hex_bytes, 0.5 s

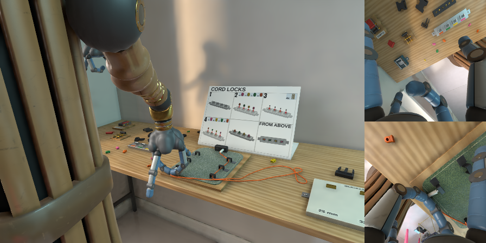R -72 403 748, 4 100 7, 87 0 -49, 0, tips 0 -7 163, 137 0 165, -1 9 164, -132 0 168. L -400 75 1119, 0 100 0, 93 0 -36, 195, tips 0 110 179, 144 0 159, 0 -110 179, 26 0 114. Base. Camera 419, -2 27 96, 100 8 0

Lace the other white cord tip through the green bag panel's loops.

7F37FA7F880A7FE73BFFA800800800800800800800800800800800800800800800800800800000800800800800800800800800800800800800800800800
